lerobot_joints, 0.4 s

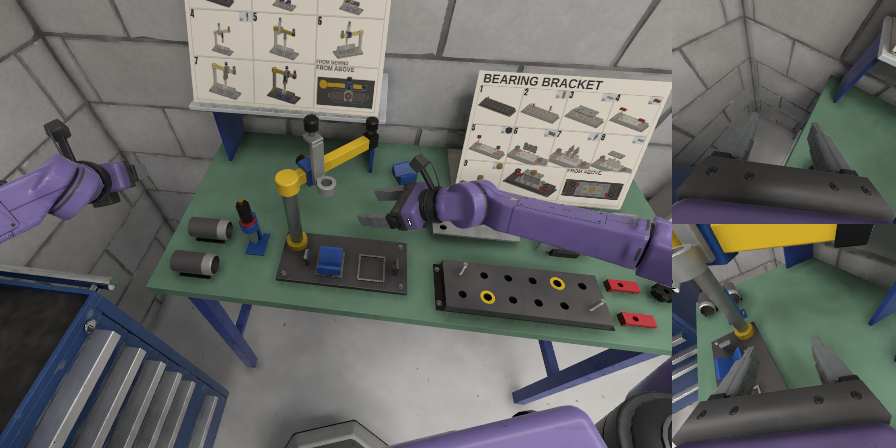R joints 77 71 83 111 98 19 -30, 557 -181 108, 55 65 -52, 76 -65 -2, 73. L joints 107 59 62 99 34 51 55, 679 324 179, 79 6 -62, 8 -100 0, 70. Torso joints 754. Base. Head -11 52. Camera 123 -14 643, 60 -12 -79, -19 -98 0
{"right_j1.pos": 76.9, "right_j2.pos": 71.0, "right_j3.pos": 82.7, "right_j4.pos": 111.4, "right_j5.pos": 97.6, "right_j6.pos": 18.8, "right_j7.pos": -30.3, "right_grip.pos": 78, "left_j1.pos": 106.9, "left_j2.pos": 59.3, "left_j3.pos": 62.4, "left_j4.pos": 98.9, "left_j5.pos": 34.3, "left_j6.pos": 50.8, "left_j7.pos": 54.9, "left_grip.pos": 75, "t1.pos": 754.2, "forward.pos": 0.0, "left.pos": 0.0, "turn_left.pos": 0.0, "pan.pos": -10.9, "tilt.pos": 52.5}

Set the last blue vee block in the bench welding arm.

{"right_j1.pos": 81.7, "right_j2.pos": 69.2, "right_j3.pos": 79.0, "right_j4.pos": 101.9, "right_j5.pos": 70.2, "right_j6.pos": 19.1, "right_j7.pos": 5.7, "right_grip.pos": 78, "left_j1.pos": 106.9, "left_j2.pos": 59.3, "left_j3.pos": 62.4, "left_j4.pos": 98.9, "left_j5.pos": 34.4, "left_j6.pos": 50.8, "left_j7.pos": 54.9, "left_grip.pos": 75, "t1.pos": 754.2, "forward.pos": 0.0, "left.pos": 0.0, "turn_left.pos": 0.0, "pan.pos": -10.9, "tilt.pos": 52.5}
